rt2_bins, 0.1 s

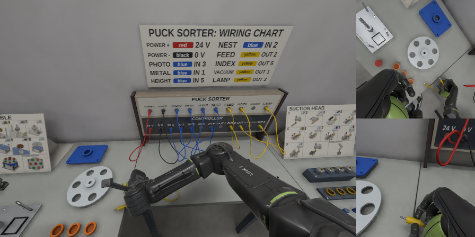R 434 106 41, 21 49 -85, 91 -42 -2, 0, tips 17 35 106, 18 56 108, 7 44 65, -10 40 58, -21 40 53. L 349 298 328, -5 -87 -49, -37 -44 82, 14, tips 17 -26 107, 17 -67 107, 6 -44 74, -10 -40 66, -21 -39 60. Base. Head -17 36. Camera 107 -22 609, 77 -24 -59, -29 -96 0

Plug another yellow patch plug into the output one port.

0 119 118 141 128 132 125 255 129 129 127 129 127 127 128 129 127 128 128 128 128 128 127 128 128 128 128 128 128 219 128 128 128 128 128 128 128 128 128 128 128 128 128 128 128 128 128 128 128 128
